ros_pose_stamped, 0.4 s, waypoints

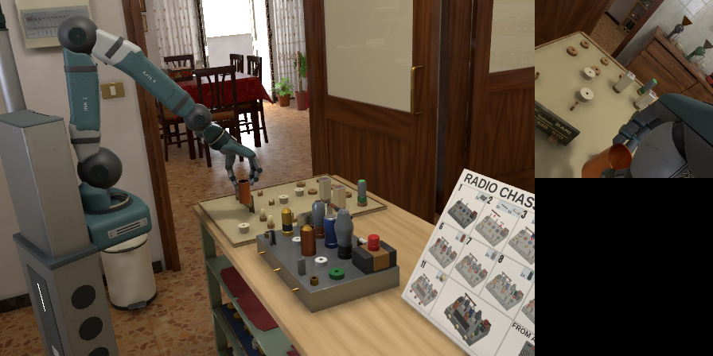R 410 -169 957, 0 0 -100, 88 -47 0, 29, tips 15 22 124, 22 66 126, 4 67 125. Base. Camera -462 -1239 1422, 64 70 -32, 72 -69 -8
pose: {position: {x: 0.4101, y: -0.1694, z: 0.9571}, orientation: {x: -0.857, y: -0.515, z: 0.001, w: 0.001}}
gripper: {position: 0.0289}
thumb: {thumb_x: 0.0153, thumb_y: 0.0225, thumb_z: 0.1240}
index: {index_x: 0.0216, index_y: 0.0656, index_z: 0.1256}
middle: {middle_x: 0.0038, middle_y: 0.0671, middle_z: 0.1248}
base: {forward: 0.0000, left: 0.0000, turn_left: 0.000}

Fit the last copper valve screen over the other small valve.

pose: {position: {x: 0.4033, y: -0.2040, z: 1.0245}, orientation: {x: -0.879, y: -0.477, z: 0.000, w: 0.000}}
gripper: {position: 0.0141}
thumb: {thumb_x: 0.0163, thumb_y: 0.0335, thumb_z: 0.1220}
index: {index_x: 0.0206, index_y: 0.0586, index_z: 0.1236}
middle: {middle_x: 0.0039, middle_y: 0.0637, middle_z: 0.1241}
